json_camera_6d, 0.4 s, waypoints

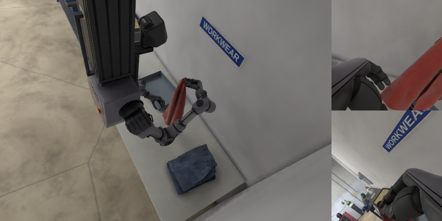R 131 -188 1302, -87 -43 24, 48 -67 56, 0, tips 13 43 124, 21 50 126, 5 51 127, -11 47 122, -28 49 110. L -50 -29 1710, 37 92 -16, -89 29 -36, 52, tips 15 -14 124, 24 -80 125, 5 -80 125, -14 -81 122, -35 -81 110. Base. Camera 2415, 16 -56 -81
{"right": {"position": [0.131, -0.188, 1.302], "rotation": [0.080, -0.604, -0.793, 0.484, -0.672, 0.561], "gripper": 0.000, "thumb": [0.013, 0.043, 0.124], "index": [0.021, 0.050, 0.126], "middle": [0.005, 0.051, 0.127], "ring": [-0.011, 0.047, 0.122], "little": [-0.028, 0.049, 0.110]}, "left": {"position": [-0.050, -0.029, 1.710], "rotation": [0.286, -0.279, -0.917, -0.885, 0.289, -0.365], "gripper": 0.052, "thumb": [0.015, -0.014, 0.124], "index": [0.024, -0.080, 0.125], "middle": [0.005, -0.080, 0.125], "ring": [-0.014, -0.081, 0.122], "little": [-0.035, -0.081, 0.110]}, "base": [0.000, 0.000, 0.000]}

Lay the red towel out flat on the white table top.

{"right": {"position": [0.131, -0.187, 1.300], "rotation": [0.083, -0.609, -0.789, 0.553, -0.631, 0.545], "gripper": 0.000, "thumb": [0.020, 0.080, 0.104], "index": [0.019, 0.028, 0.115], "middle": [0.005, 0.038, 0.119], "ring": [-0.011, 0.048, 0.122], "little": [-0.029, 0.049, 0.110]}, "left": {"position": [-0.056, -0.027, 1.697], "rotation": [0.279, -0.311, -0.909, -0.874, 0.310, -0.374], "gripper": 0.051, "thumb": [0.015, -0.014, 0.124], "index": [0.024, -0.081, 0.125], "middle": [0.005, -0.081, 0.125], "ring": [-0.014, -0.081, 0.122], "little": [-0.036, -0.081, 0.110]}, "base": [0.000, 0.000, 0.000]}
